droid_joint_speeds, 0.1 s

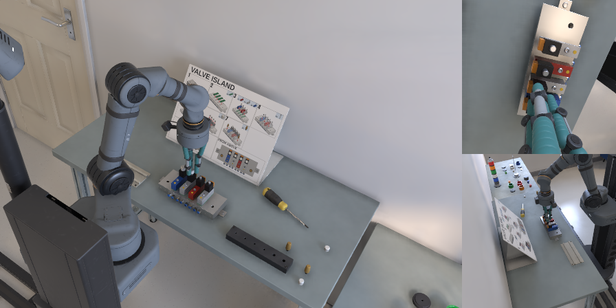R joints -46 65 9 121 -16 59 -2, 434 22 971, 0 0 -100, -54 -84 0, 15. Torso joints 733. Base. Camera -434 -607 2087, 63 35 -69, 55 -83 7

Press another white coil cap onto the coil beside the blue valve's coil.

[0.00, 0.00, 0.08, 0.03, 0.04, -0.12, 0.04, 1.00, 0.000, 0.000, 0.000, 0.00]
